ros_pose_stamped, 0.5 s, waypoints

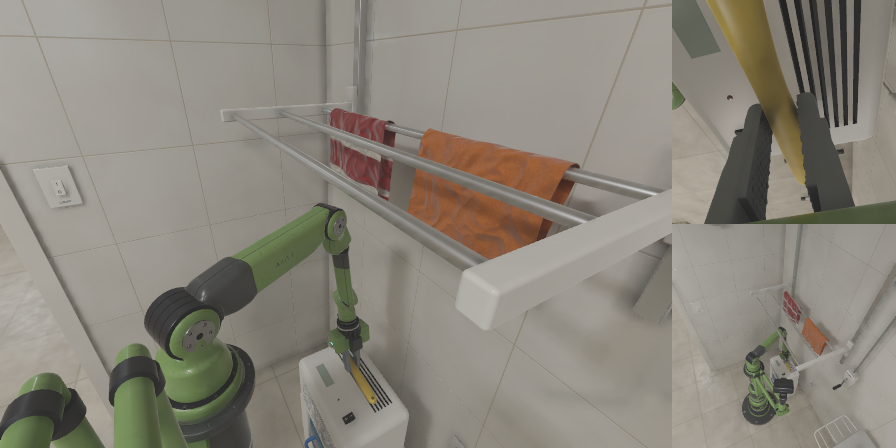R 367 107 625, -1 -22 -97, 100 2 -1, 20. Camera 43 -399 1416, 42 78 -46, 88 -47 0
pose: {position: {x: 0.3667, y: 0.1072, z: 0.6248}, orientation: {x: 0.696, y: 0.709, z: -0.083, w: 0.076}}
gripper: {position: 0.0202}

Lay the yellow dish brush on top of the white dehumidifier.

pose: {position: {x: 0.3705, y: 0.1030, z: 0.5719}, orientation: {x: 0.699, y: 0.708, z: -0.074, w: 0.075}}
gripper: {position: 0.0383}
